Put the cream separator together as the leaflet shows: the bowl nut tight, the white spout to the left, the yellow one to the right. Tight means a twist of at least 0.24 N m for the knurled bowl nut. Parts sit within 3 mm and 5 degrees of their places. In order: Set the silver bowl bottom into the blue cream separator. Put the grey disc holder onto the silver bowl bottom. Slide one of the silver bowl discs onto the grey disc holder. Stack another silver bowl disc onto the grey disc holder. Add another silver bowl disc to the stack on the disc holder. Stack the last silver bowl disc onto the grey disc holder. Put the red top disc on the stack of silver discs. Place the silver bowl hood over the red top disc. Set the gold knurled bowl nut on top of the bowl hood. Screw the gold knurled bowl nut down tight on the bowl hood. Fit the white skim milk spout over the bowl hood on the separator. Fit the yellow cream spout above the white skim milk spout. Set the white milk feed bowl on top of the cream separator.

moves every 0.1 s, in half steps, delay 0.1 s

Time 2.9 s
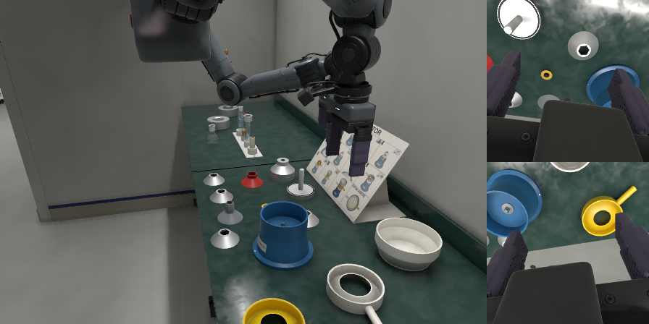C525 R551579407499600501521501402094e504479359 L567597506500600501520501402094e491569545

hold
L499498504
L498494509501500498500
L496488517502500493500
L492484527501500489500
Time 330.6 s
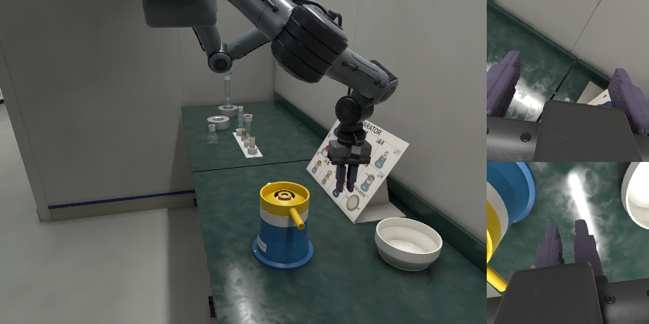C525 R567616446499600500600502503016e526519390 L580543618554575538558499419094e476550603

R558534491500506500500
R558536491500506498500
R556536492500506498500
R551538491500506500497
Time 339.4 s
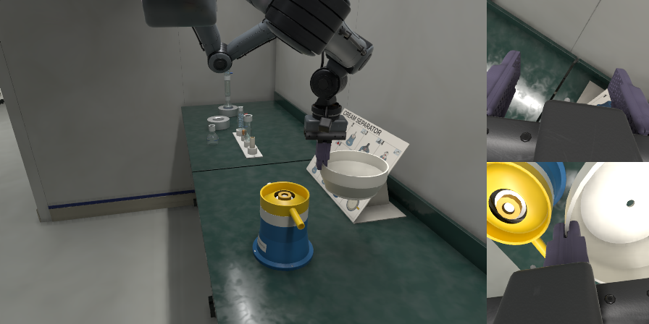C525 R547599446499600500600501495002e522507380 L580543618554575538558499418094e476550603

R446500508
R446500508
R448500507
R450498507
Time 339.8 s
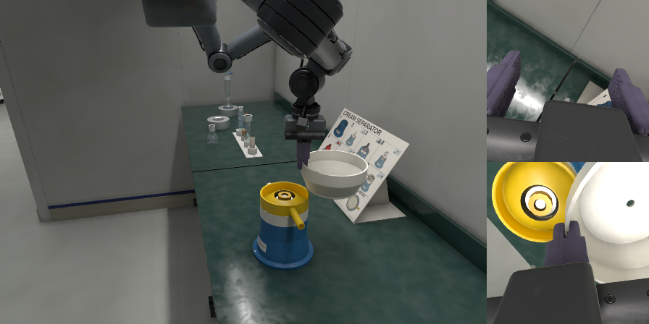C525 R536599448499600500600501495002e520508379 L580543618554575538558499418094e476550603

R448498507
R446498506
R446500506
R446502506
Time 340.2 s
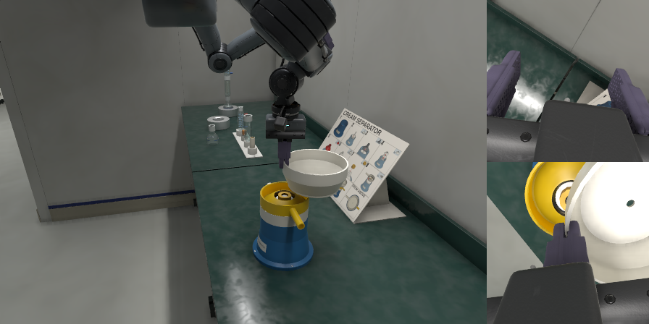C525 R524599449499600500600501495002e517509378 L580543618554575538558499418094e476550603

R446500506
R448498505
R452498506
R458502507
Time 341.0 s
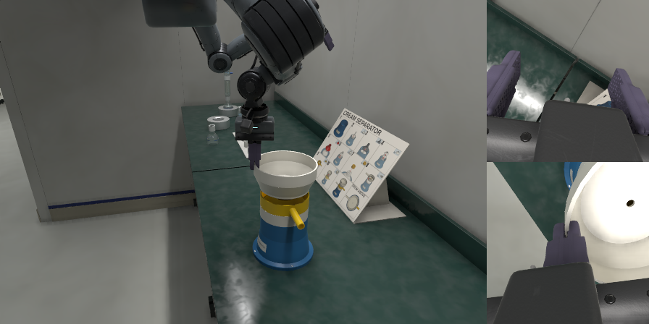C525 R507601451499600500600501495002e514513378 L580543618554575538558499418094e476550603

R500506500
hold
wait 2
R502500500
R503502497
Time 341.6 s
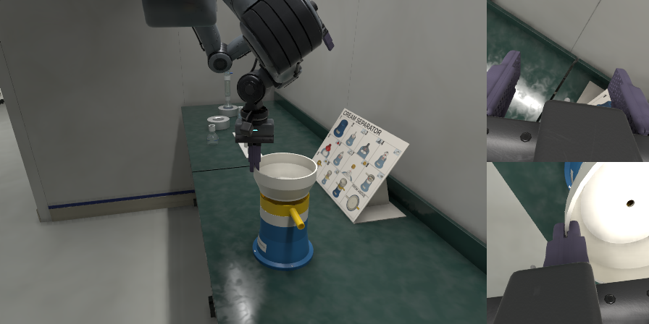C525 R507603451499600500600501495002e513513378 L580543618554575538558499418094e476550603

R501504498
R500504500
hold
R502502500
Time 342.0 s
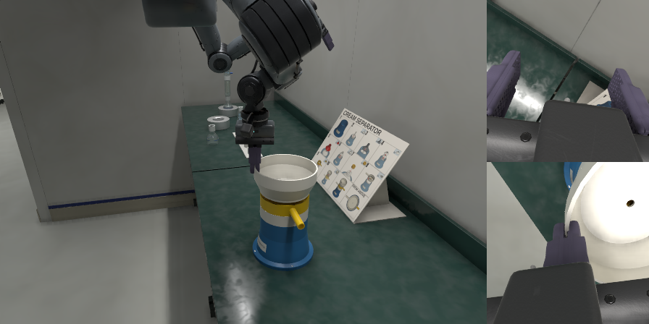C525 R507604451498600500600501495002e513513378 L580543618554575538558499418094e476550603

R502502500
R500502500
R500502500
R500502500
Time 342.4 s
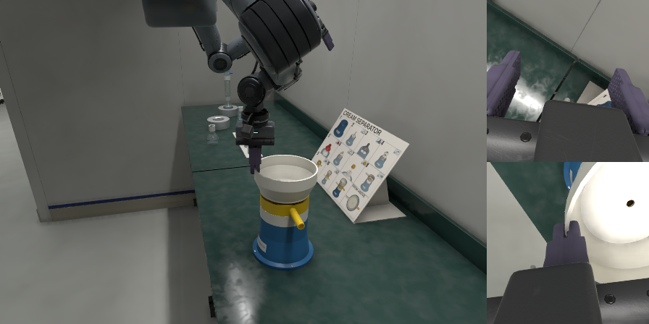C525 R507604451499600500600501495002e513513378 L580543618554575538558499418094e476550603

R500502500
R500502500
R500502500
hold
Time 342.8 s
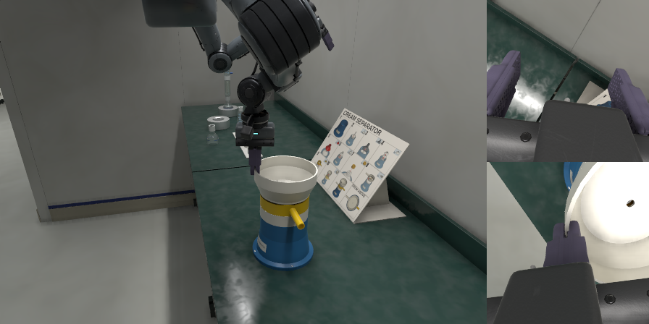C525 R507605451499600500600501495002e513513378 L580543618554575538558499418094e476550603

R500502500
hold
R500502500
hold
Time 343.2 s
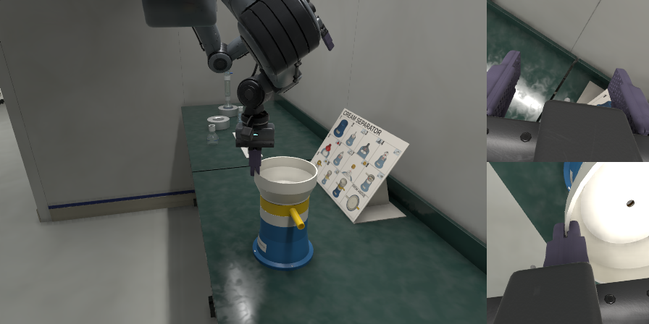C525 R507605451499600500600501495002e513513378 L580543618554575538558499418094e476550603

hold
R500502500
hold
hold
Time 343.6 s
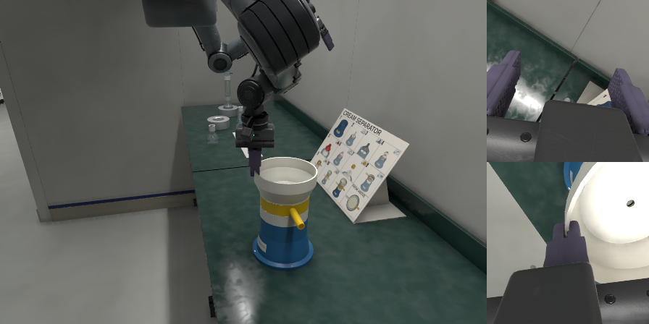C525 R507606451499600500600501495002e512513378 L580543618554575538558499418094e476550603

R500502500
hold
R500500500
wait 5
R500500500500500500515
R500500500500500500510
hold
hold
hold
hold
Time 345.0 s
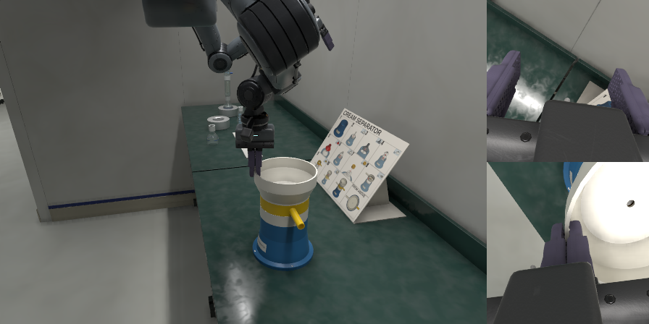C525 R507606451499600500600501495013e512513378 L580543618554575538558499418094e476550603

hold
hold
R500494500
R502486500
R502472500
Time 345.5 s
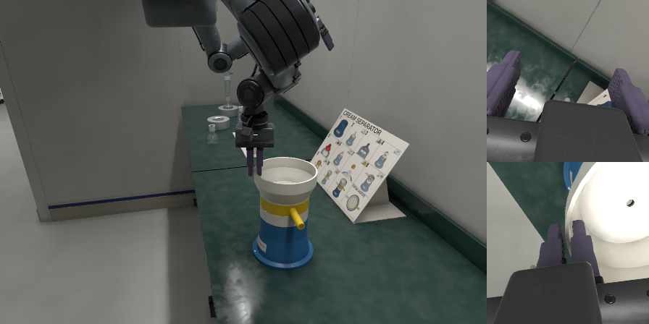C525 R507605451499600500600501495012e512513378 L580543618554575538558499418094e476550603

R501462498
R508456492
R515456486
R525466477
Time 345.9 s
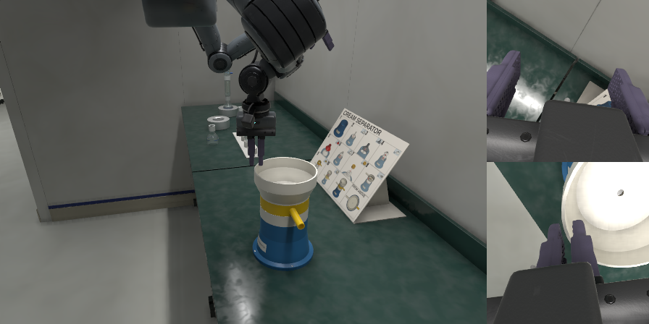C525 R509596450499600500600501495012e514510377 L580543618554575538558499418094e476550603

R533480467500500500512
R539488459
R545490457500500500524
R549492456
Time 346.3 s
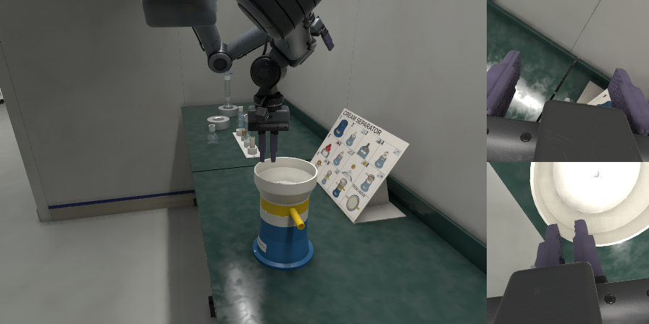C525 R517592441499600500600501495030e510497371 L580543618554575538558499418094e476550603

R549494456500500500517
R548494455
R549496456500500500512
R547496457
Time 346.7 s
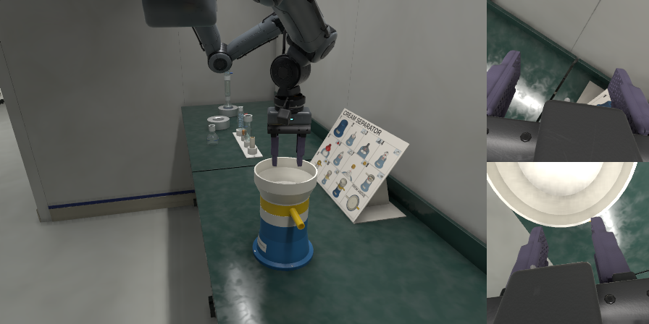C525 R527590432499600500600501495054e507490368 L580543618554575538558499418094e476550603

R547496457500500500511
R547496457
R547496459500500500512
R550496462
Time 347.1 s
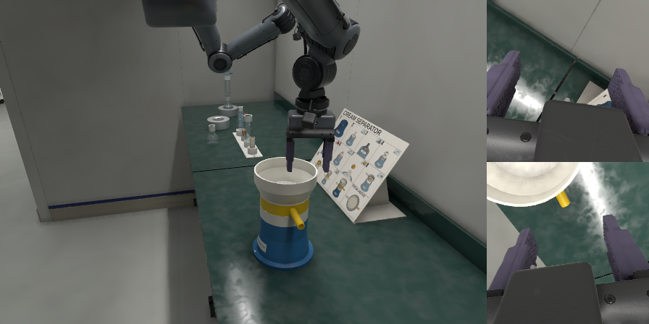C525 R537590423498600500600502495077e505485366 L580543618554575538558499418094e476550603

R552496462500500498511
R552496460
R550496460
R548496463
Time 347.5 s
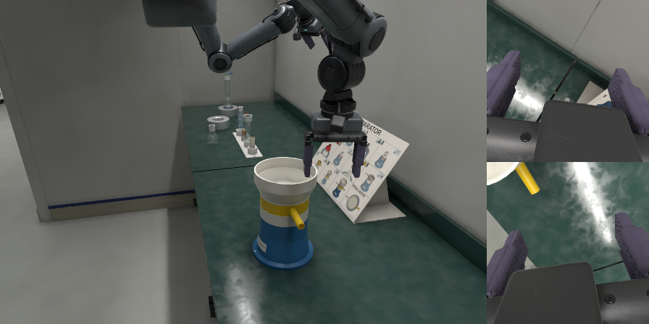C525 R549589414499600500600501495094e504483366 L580543618554575538558499418094e476550603

R547498465
R545498466
R540496469
R533496475
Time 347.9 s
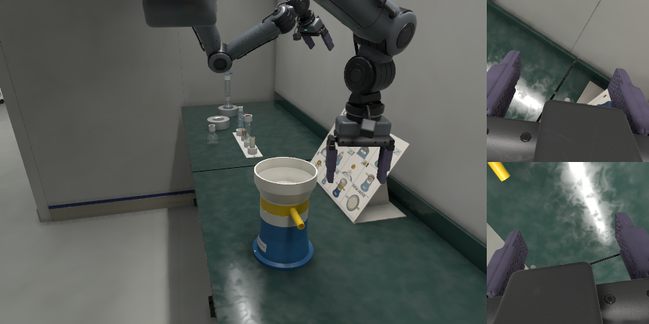C525 R559588406499600500600501495094e506484366 L580543618554575538558499418094e476550603

R526498481
R517500487
R512500491
hold
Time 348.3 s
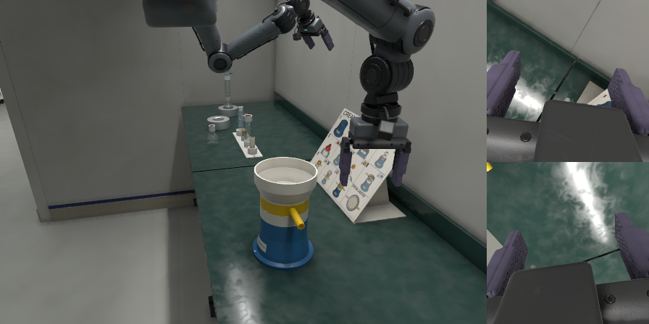C525 R564588402499600500600501495094e507485367 L580543618554575538558499418094e476550603

hold
hold
hold
hold
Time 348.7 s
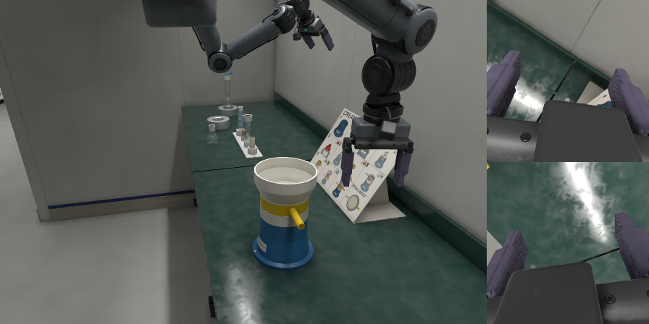C525 R565588402499600500600501495094e507485367 L580543618554575538558499418094e476550603

hold
hold
hold
hold
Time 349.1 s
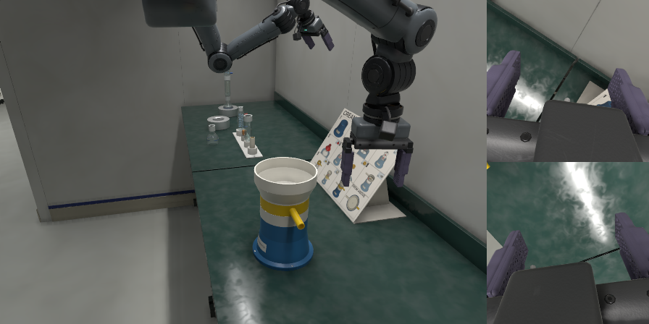C525 R564588402499600500600501495094e507485367 L580543618554575538558499418094e476550603

done
